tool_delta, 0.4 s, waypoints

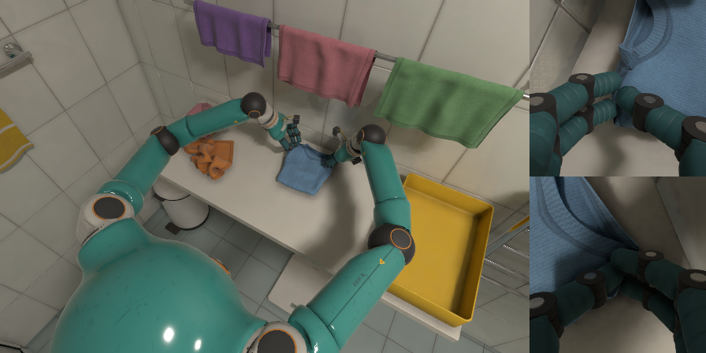R 210 783 664, -26 87 41, 79 -5 62, 0, tips 0 -4 143, 12 3 144, -12 7 146. L 86 737 712, 55 81 17, -13 29 -95, 0, tips 0 7 144, 12 -6 145, -12 -7 145. Base. Camera 1667, -2 79 61, 100 2 0

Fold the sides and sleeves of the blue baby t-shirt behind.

R509492478485505498500t500501500i500500501m500496499 L501500499500500500501t500499500i500502499m500502499 B500500500
